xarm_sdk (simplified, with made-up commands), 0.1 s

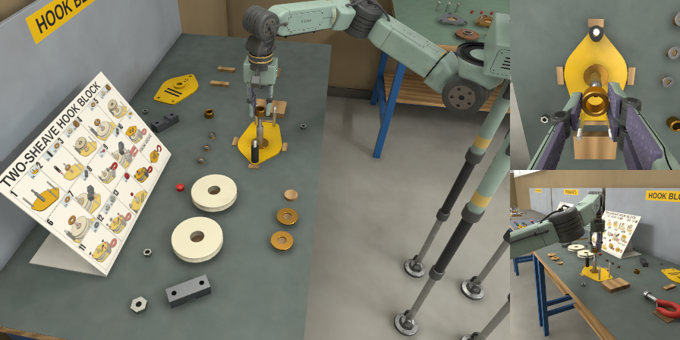R 750 229 976, 0 0 -100, 97 23 0, 30. Base. Camera 389 1082 1603, 30 -67 -68, -92 -40 0
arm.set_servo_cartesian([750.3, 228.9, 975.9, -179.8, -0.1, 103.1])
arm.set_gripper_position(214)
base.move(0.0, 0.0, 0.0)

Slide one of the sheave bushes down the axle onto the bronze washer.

arm.set_servo_cartesian([751.0, 229.2, 949.3, -180.1, 0.0, 103.1])
arm.set_gripper_position(116)
